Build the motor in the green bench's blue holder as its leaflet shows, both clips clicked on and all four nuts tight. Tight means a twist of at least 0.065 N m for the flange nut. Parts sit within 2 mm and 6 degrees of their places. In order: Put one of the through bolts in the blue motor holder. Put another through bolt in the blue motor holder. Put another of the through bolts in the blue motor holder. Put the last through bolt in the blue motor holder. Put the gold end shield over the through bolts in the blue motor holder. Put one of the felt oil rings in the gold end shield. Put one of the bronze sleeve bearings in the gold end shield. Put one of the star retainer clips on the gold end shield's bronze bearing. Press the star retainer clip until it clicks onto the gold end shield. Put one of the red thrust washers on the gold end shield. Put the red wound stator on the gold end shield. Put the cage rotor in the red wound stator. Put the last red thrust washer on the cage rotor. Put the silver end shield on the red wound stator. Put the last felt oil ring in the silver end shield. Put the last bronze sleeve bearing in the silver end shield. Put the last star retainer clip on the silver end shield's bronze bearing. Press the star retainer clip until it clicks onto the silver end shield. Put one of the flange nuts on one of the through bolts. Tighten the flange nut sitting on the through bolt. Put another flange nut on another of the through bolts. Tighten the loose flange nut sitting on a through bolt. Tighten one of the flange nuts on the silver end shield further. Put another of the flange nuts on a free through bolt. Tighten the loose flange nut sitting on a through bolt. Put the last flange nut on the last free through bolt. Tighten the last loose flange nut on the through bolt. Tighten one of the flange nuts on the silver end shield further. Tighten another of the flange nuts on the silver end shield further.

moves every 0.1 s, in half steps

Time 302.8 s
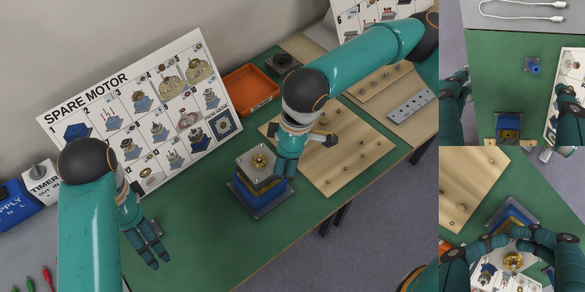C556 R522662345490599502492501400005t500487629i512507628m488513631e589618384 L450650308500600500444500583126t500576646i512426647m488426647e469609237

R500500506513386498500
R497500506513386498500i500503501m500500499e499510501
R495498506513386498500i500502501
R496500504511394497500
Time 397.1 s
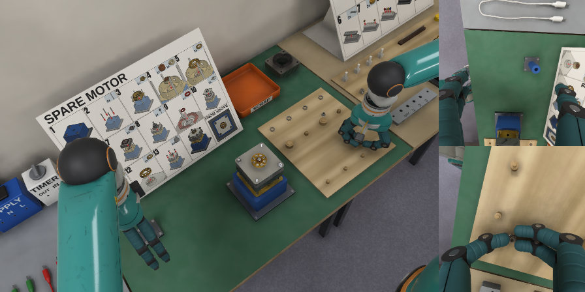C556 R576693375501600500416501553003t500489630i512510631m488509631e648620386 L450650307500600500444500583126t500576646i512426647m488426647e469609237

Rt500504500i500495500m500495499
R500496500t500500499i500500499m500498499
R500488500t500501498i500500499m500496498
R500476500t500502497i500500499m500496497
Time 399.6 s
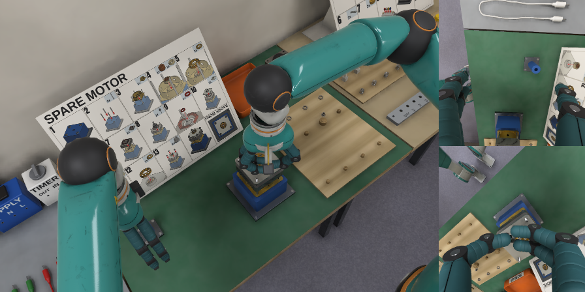C556 R511654337501600500400501500001t500490629i512506630m488509632e575608373 L450650307500600500444500583126t500576646i512426647m488426647e469609237

R465522479500492503500
R487520494
hold
hold
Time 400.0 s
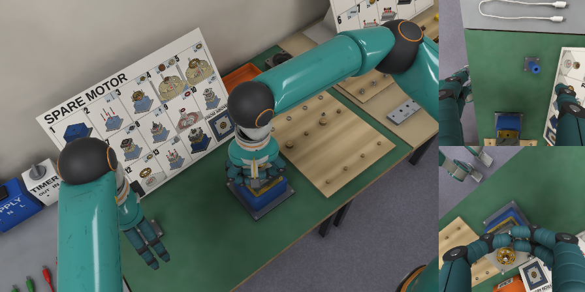C556 R507658335500600500400500497001t500490629i512506630m488509632e571610370 L450650308500600500444500583126t500576646i512426647m488426647e469609237

hold
R501508501
R504514501
R503516500
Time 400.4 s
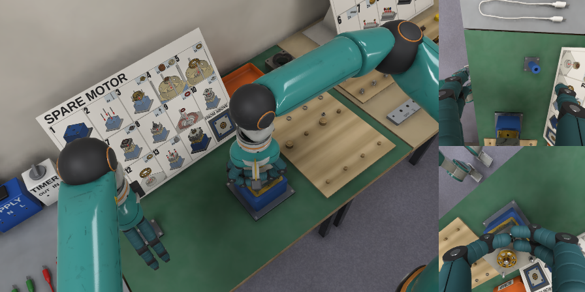C556 R507659335500600500400500497001t500490629i512506630m488509632e571611371 L450650308500600500444500583126t500576646i512426647m488426647e469609237

R501514499
hold
hold
hold
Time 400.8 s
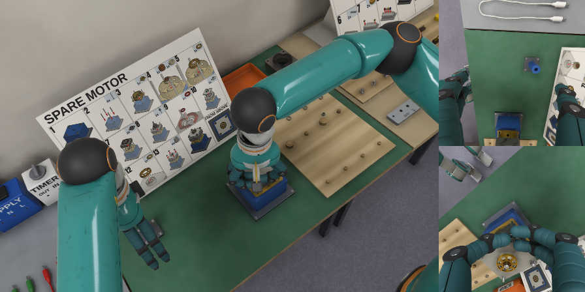C556 R507661334500600500400500497001t500490629i512506630m488509631e571611371 L450650307500600500444500583126t500576646i512426647m488426647e469609237

R499500501500540500500t500504498i500498499m500494496
R496500502500582500500m500493496
R495500503500598500500t500505498i500498499e503482494
R495500503500598500500
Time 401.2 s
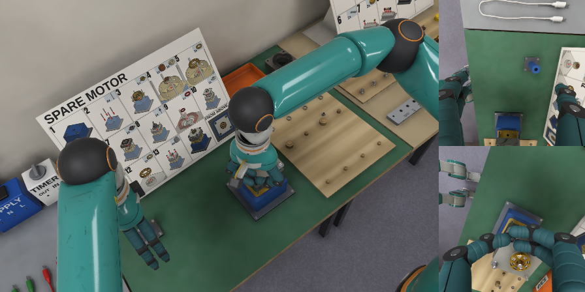C556 R506661335500600500414500552000t500490630i512505629m488509632e571610370 L450650307500600500444500583126t500576646i512426647m488426647e469609237

R496500504500598500500
R497500503500584500500t500504498m500494497
R500500500503510500500t500501499m500498499e498494496
R503502497507430498500t500499500i500501500m500501500
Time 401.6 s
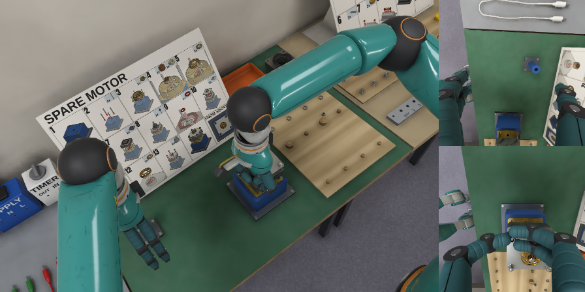C556 R506661335501600502433499574000t500490630i512504629m488509632e571608369 L450651308500600500444500583126t500576646i512426647m488426647e469609237

R504502496508392494500t500497500i500503500m500502500
R504502496507384493500t500496500i500504500m500504500e491506495
R505500497508384491500t500497500i500505501
R507498498508384491500i500505501m500502499
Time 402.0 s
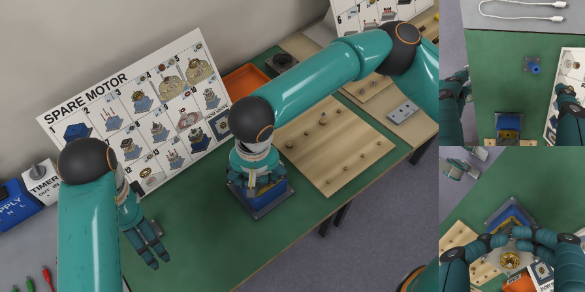C556 R507661335502600509400502497007t500487630i512509629m488512632e570609368 L450650307500600500444500583126t500576646i512426647m488426647e469609237

R506500500502386489500i500504501
R506500503499386489500m500500499e497510503
R506500503498386487500i500501501
R504498504499392489500
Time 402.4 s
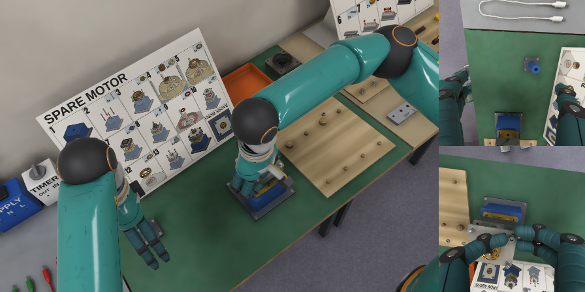C556 R508661335502599510437509423008t500486630i512512630m488513631e569612369 L450650308500600500444500583126t500576646i512426647m488426647e469609237

R501502501498432493500
R500502500500476497500
hold
hold
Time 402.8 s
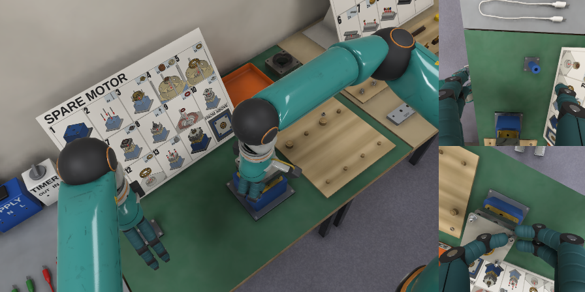C556 R509661335502599511454510412009t500486630i512512631m488513631e569613370 L450650307500600500444500583126t500576646i512426647m488426647e469609237

R501498501500504500500
R501498501499508501500t500505500i500496500m500496500
Ri500495500m500495500
R500500500500502500500t500505500i500495500m500495500
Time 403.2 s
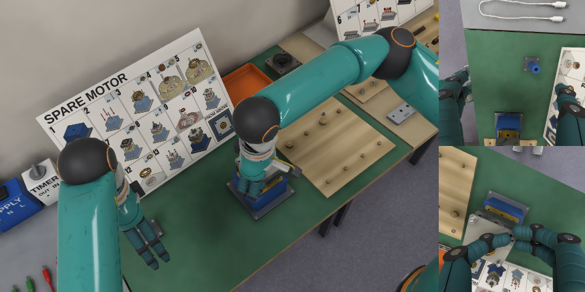C556 R509661336502599510450509414002t500490630i512509631m488509631e569613370 L450650307500600500444500583126t500576646i512426647m488426647e469609237

Rt500504500i500495500m500495500
Rt500501499i500500499m500499499
R500502500t500502497i500499499m500497498
Rt500504495i500499498m500495496
hold
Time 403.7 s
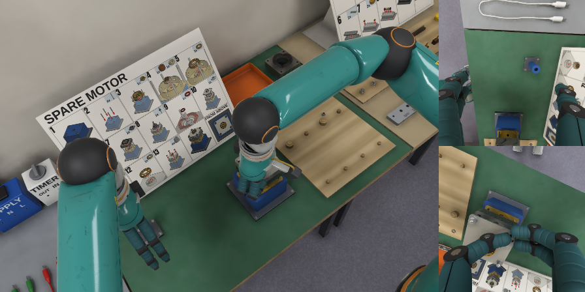C556 R509661336502599510450510414000t500490630i512506630m488509631e569613370 L450650307500600500444500583126t500576646i512426647m488426647e469609237

R500500500501508501500t500506496i500497498
R499500499502546504500i500498499e503488497
R496500496500588508500
R496500496501610511500t500505497m500494497
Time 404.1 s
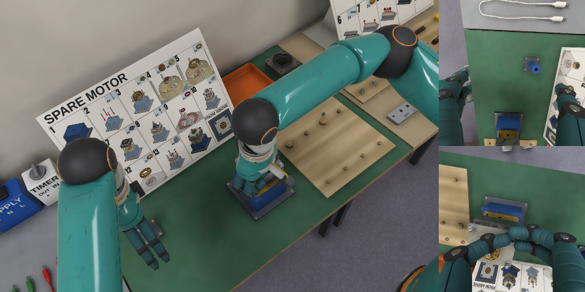C556 R508661335502599510424508435000t500491629i512504628m488510631e569612369 L450650307500600500444500583126t500576646i512426647m488426647e469609237

R494500497502612513500e498486493
R493500499503612511500
R493500499502614513500e500482492
R494500500502614513500
